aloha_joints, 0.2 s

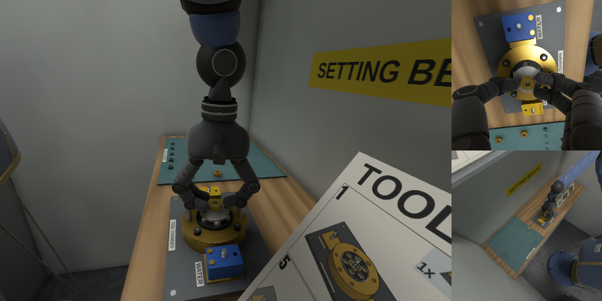R joints 130 58 -131 132 -73 11 9, 562 -352 74, 0 0 -100, -86 52 0, 26, tips 0 -25 158, 15 24 160, -15 23 160. Torso joints 618. Camera 394 -649 328, 49 79 -37, 86 -51 5
[2.265, 1.008, -2.279, 2.300, -1.267, 0.191, 0.164, 0.17, 0.000, -0.025, 0.158, 0.015, 0.024, 0.160, -0.015, 0.023, 0.160, 0.618]

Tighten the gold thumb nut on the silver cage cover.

[2.276, 1.003, -2.294, 2.299, -1.258, 0.196, -0.253, 0.17, 0.000, -0.026, 0.159, 0.015, 0.023, 0.160, -0.015, 0.023, 0.160, 0.617]
